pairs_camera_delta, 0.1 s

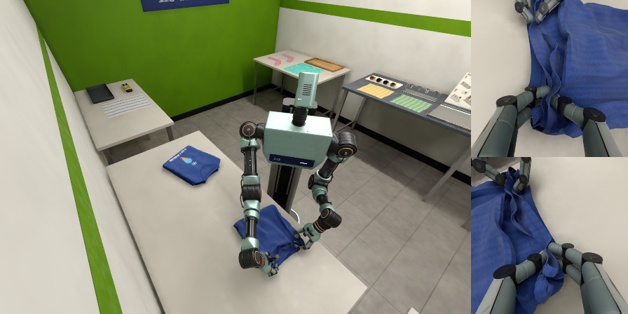R 181 517 1034, 53 46 71, 21 74 -64, 0, tips 0 -6 141, 12 7 143, -12 7 143. L 314 448 1109, -56 70 45, -41 -70 58, 0, tips 0 7 141, 12 -7 144, -12 -9 144. Base. Camera 1895, 0 -75 -67

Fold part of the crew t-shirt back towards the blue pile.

R: position x=+0 y=-3 z=-3 rotation rx=+0.4 ry=+0.0 rz=+0.1 thumb thumb_x=+0 thumb_y=+19 thumb_z=-11 index index_x=+0 index_y=-15 index_z=-7 middle middle_x=+0 middle_y=-16 middle_z=-7 | L: position x=+1 y=-3 z=-3 rotation rx=+0.3 ry=+0.0 rz=-0.1 thumb thumb_x=+0 thumb_y=-20 thumb_z=-12 index index_x=+0 index_y=+15 index_z=-7 middle middle_x=+0 middle_y=+18 middle_z=-7 | base forward=+0 left=+0 turn_left=+0.0
